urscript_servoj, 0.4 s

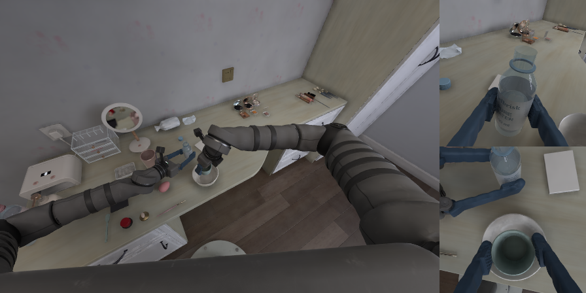R joints 70 23 -88 116 -153 95 20, 446 41 112, 25 25 -94, 71 -71 0, 57. L joints 32 55 -70 115 -14 -27 -97, 548 124 81, 76 -55 -34, -59 -81 0, 39. Camera 97 -5 662, 64 -4 -77, -6 -100 0
servoj([1.2255, 0.3983, -1.5331, 2.0280, -2.6657, 1.6551, 0.3464]) # right
rq_move(138) # right
servoj([0.5550, 0.9529, -1.2241, 2.0012, -0.2417, -0.4680, -1.6996]) # left
rq_move(175) # left

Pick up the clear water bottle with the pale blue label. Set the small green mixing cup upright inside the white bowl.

servoj([1.2252, 0.3992, -1.5324, 2.0280, -2.6656, 1.6550, 0.3460]) # right
rq_move(162) # right
servoj([0.5611, 0.9568, -1.2297, 1.9977, -0.2470, -0.4469, -1.7071]) # left
rq_move(198) # left
